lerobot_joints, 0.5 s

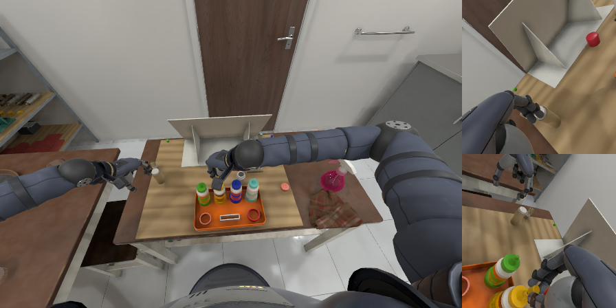R joints 77 32 -97 119 45 -58 53, 442 10 194, 0 0 -100, 70 71 0, 4, tips 15 37 124, 24 56 126, 6 55 125, -10 43 56, -22 42 51. L joints 62 75 -86 115 54 -39 30, 481 301 153, 0 0 -100, -92 39 0, 60, tips 15 -10 125, 23 -84 125, 6 -84 125, -10 -41 66, -21 -39 59. Torso joints 746. Base. Camera 127 -7 702, 63 -6 -77, -9 -100 0
{"right_j1.pos": 77.1, "right_j2.pos": 31.9, "right_j3.pos": -96.7, "right_j4.pos": 119.0, "right_j5.pos": 44.7, "right_j6.pos": -58.2, "right_j7.pos": 52.9, "right_grip.pos": 4, "right_thumb_x.pos": 15.2, "right_thumb_y.pos": 36.6, "right_thumb_z.pos": 124.4, "right_index_x.pos": 24.1, "right_index_y.pos": 56.1, "right_index_z.pos": 126.2, "right_middle_x.pos": 5.9, "right_middle_y.pos": 54.9, "right_middle_z.pos": 124.9, "right_ring_x.pos": -9.8, "right_ring_y.pos": 42.7, "right_ring_z.pos": 55.9, "right_little_x.pos": -21.8, "right_little_y.pos": 41.7, "right_little_z.pos": 51.2, "left_j1.pos": 62.1, "left_j2.pos": 75.2, "left_j3.pos": -86.2, "left_j4.pos": 115.3, "left_j5.pos": 54.4, "left_j6.pos": -38.6, "left_j7.pos": 30.4, "left_grip.pos": 62, "left_thumb_x.pos": 15.2, "left_thumb_y.pos": -9.5, "left_thumb_z.pos": 124.5, "left_index_x.pos": 23.5, "left_index_y.pos": -84.1, "left_index_z.pos": 125.5, "left_middle_x.pos": 6.2, "left_middle_y.pos": -84.2, "left_middle_z.pos": 125.1, "left_ring_x.pos": -9.6, "left_ring_y.pos": -40.6, "left_ring_z.pos": 65.7, "left_little_x.pos": -21.4, "left_little_y.pos": -39.3, "left_little_z.pos": 59.5, "t1.pos": 745.7, "forward.pos": 0.0, "left.pos": 0.0, "turn_left.pos": 0.0}

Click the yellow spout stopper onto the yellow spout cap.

{"right_j1.pos": 76.3, "right_j2.pos": 32.1, "right_j3.pos": -97.0, "right_j4.pos": 119.0, "right_j5.pos": 43.7, "right_j6.pos": -58.0, "right_j7.pos": 53.1, "right_grip.pos": 0, "right_thumb_x.pos": 17.1, "right_thumb_y.pos": 48.5, "right_thumb_z.pos": 120.7, "right_index_x.pos": 22.8, "right_index_y.pos": 48.1, "right_index_z.pos": 123.4, "right_middle_x.pos": 5.8, "right_middle_y.pos": 51.4, "right_middle_z.pos": 123.3, "right_ring_x.pos": -10.1, "right_ring_y.pos": 42.6, "right_ring_z.pos": 55.8, "right_little_x.pos": -21.2, "right_little_y.pos": 40.8, "right_little_z.pos": 51.8, "left_j1.pos": 62.1, "left_j2.pos": 75.3, "left_j3.pos": -86.2, "left_j4.pos": 115.3, "left_j5.pos": 54.4, "left_j6.pos": -38.6, "left_j7.pos": 30.4, "left_grip.pos": 62, "left_thumb_x.pos": 15.2, "left_thumb_y.pos": -9.2, "left_thumb_z.pos": 124.5, "left_index_x.pos": 23.5, "left_index_y.pos": -84.3, "left_index_z.pos": 125.5, "left_middle_x.pos": 6.2, "left_middle_y.pos": -84.4, "left_middle_z.pos": 125.2, "left_ring_x.pos": -9.6, "left_ring_y.pos": -40.7, "left_ring_z.pos": 65.4, "left_little_x.pos": -20.8, "left_little_y.pos": -38.9, "left_little_z.pos": 59.0, "t1.pos": 745.6, "forward.pos": -0.2, "left.pos": 0.0, "turn_left.pos": 0.0}
